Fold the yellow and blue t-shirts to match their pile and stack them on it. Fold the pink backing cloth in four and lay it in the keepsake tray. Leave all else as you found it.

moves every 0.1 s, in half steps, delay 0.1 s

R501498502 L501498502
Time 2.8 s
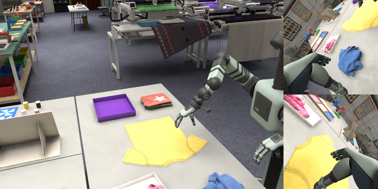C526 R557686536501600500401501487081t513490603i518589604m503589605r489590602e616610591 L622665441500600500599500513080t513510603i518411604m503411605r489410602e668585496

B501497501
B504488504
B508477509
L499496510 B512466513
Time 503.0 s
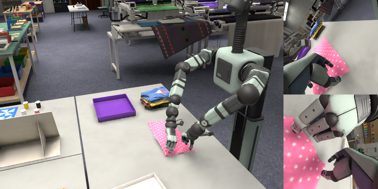C526 R532714518467594494520501402018t512519605i513560606m505537562r492534555e562627600 L561713525500600500533500405020t512483605i513437606m506463562r492466555e611614482

R501514498 L503514503e498516499
R499512502 L504512501
R501510502 L503510503
R503510503 L501508502
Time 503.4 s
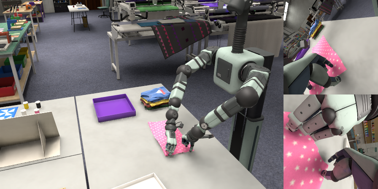C526 R531717517467594494520501402018t512519605i513560606m505537562r492534555e564631599 L561717525500600500533500405020t512483605i513437606m506463562r492466555e611617482

R501508502 L501510502
R501506502 L501510502
R501506504 L500508500
hold
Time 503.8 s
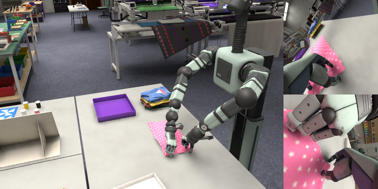C526 R532719517467594494520500402017t512519605i513560606m505537562r492534555e565634598 L561719525500600501533501405020t512483605i513438605m506463562r492466555e610618482

R501502504
Rt501499500
Lt500501500
Rt501501500i500498500 Lt500498500i499502500
R500502506t500505499i500495499 L501504504t500496499i500503499
Rt501511498i501490498m500500498r500500498 L500504506t501492499i501508499m500500498r500500498
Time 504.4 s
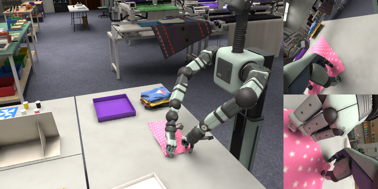C526 R532719517467594493520500402017t512519604i513560605m505537562r492534555e565634598 L561719525500600501533501405019t513483605i513438605m506463562r492466555e610619482

R500502508t502515496i502485496m500500497 L500504506t501487498i501512498m500500497
Rt502513497r500500497 L500504506t501491499i501509499r500500497
R502498507t501509498i501492498m500500497 L501502504t501490498i501510498m500500497
R502498507r500500498 L503502505t500491498i501509498m500500497r500500498
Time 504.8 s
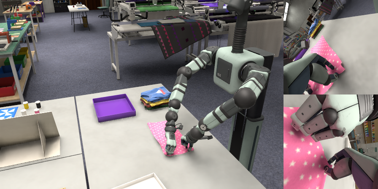C526 R531720518467594494520500402000t513533601i514546602m505537559r492534553e565634599 L560719526500600501533501405004t513473603i514448604m506463560r492466553e609619483

R500498506t500500501i500500501m500500497r500500498 Lt500491498r500500498
Rt499497502i499503502r500500498 L502500507t501492498i501506498m500500497r500500498
R500498506t500498501i500502501m500500497r500500498 Lt501492498i501507498r500500498
R500498506t500500501i500500501r500501498 L500500506m500500498r500500498
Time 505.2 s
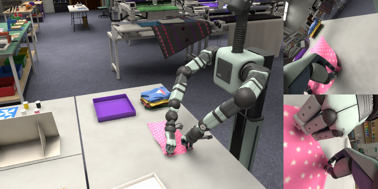C526 R531720518467594494520500402000t513532603i514547603m506537556r492534550e564633599 L560719526500600500533500406000t513467602i514454603m506463556r492466550e609619483

Rt500502500i500498500 Lt501493498m500500498r500499498
Rt500503499i500496499m500501499r500501499 Li501507498
Rt501505498i501494498m500501499r500501499 Lm500499498r500499499
R503498505t501505498m500501499r499501498 Lt501492497r500499499
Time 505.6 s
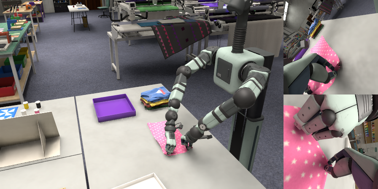C526 R531720519467594494520500402000t513533603i514546604m506537554r492535549e564633600 L560719527500600500533500406000t514467603i514454603m506463554r492465548e609619483

R503498505m500500499 Li501508497
Rt500506498 Lt501491497
Rt500504499i500497499
Rt500501500i500499500 L501500502
Rm500500501r500500501
R499498502
Rt500502500
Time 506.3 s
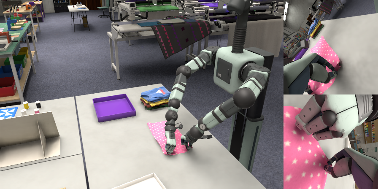C526 R531719519467594494520500402000t513533603i514546604m506538553r491536547e563633600 L560719527500600500533500406000t513467603i514455603m506462553r492464547e608619483

Rm500500501
Rr500499501
Rt500503499i500498499
hold
R501496504 L501498502
R500478506499498498500 L500480506498500499500
R499458510495500496500i500497500 L500460508496500499500
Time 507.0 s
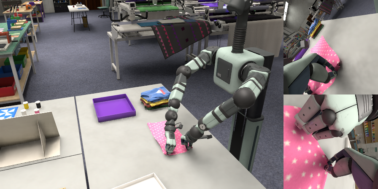C526 R531719519467594494520501402000t513534603i514546604m506538554r491535549e563633600 L560719527500600500533500405000t513467603i514455603m506462553r492464547e608619483

R500450513493500496500 L501454511496500499500
R500452515493500496500e477470527 L502456515496502499500
R499456516495500494500e478478531 L499458518496502499500
R496460520495500494500e481476528 L495460522
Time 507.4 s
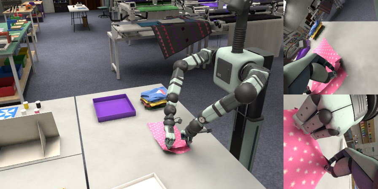C526 R530710521470595490520496402000t513533603i514546605m506538554r491535549e558625605 L560710529501600498532498405000t513467603i514455603m506462553r492464547e609612483

R495462524495500496500i500497499 L495464524496500499500
R496466528495498496500 L494468527
R496468532495498496500 L494470534498502499500
R496472534497500497500 L494472532496502499500
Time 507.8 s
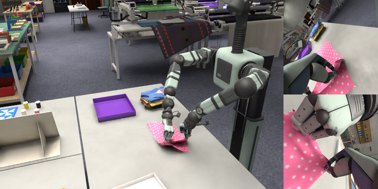C526 R529702525473595486520492402000t513533603i514546605m506538554r491535549e554618612 L559703534502600496532495405000t513467603i514455603m506462553r492464547e608607485

R497482522t500503499 L498482520
R500494508499500498500 L500492508
hold
R502500501500500500500
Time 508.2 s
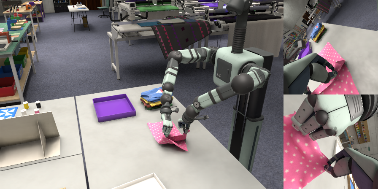C526 R528698530475596485520490403000t513533603i514546605m506538554r491535549e552614617 L558699538502600494531493405000t513467603i514455603m506462553r492464547e607604487

hold
hold
R496486520498500499500 L498488520
R491476535497500497500 L494478534498500499500
